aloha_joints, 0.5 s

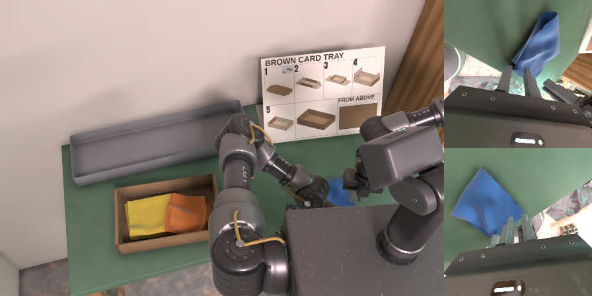R joints 92 16 -117 116 -65 -9 20, 417 -129 58, 0 0 -100, -23 -97 0, 16. L joints 79 0 -123 122 -50 -62 65, 374 -37 27, 45 -41 -79, 58 -54 61, 26. Torso joints 809. Base. Camera -242 295 1203, 61 -2 -79, -6 -100 -2
[1.377, -0.008, -2.146, 2.121, -0.874, -1.084, 1.126, 0.23, 1.612, 0.279, -2.043, 2.025, -1.134, -0.162, 0.357, 0.14, 0.809, 0.000, 0.000, 0.000]

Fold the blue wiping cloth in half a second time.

[1.396, -0.011, -2.127, 2.119, -0.893, -1.061, 1.142, 0.26, 1.612, 0.280, -2.043, 2.025, -1.134, -0.162, 0.356, 0.14, 0.809, 0.000, 0.000, 0.000]
